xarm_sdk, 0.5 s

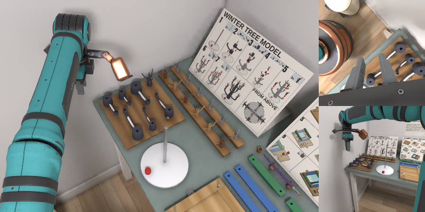R 656 27 212, -5 10 -99, 100 -2 -6, 27. Base. Camera 67 -217 925, 58 -1 -81, -2 -100 0
arm.set_servo_cartesian([655.9, 27.3, 212.2, -176.7, -5.8, 88.3])
arm.set_gripper_position(211)
base.move(0.0, 0.0, 0.0)

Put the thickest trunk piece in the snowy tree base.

arm.set_servo_cartesian([714.6, -83.1, 150.3, -175.4, -7.8, 52.6])
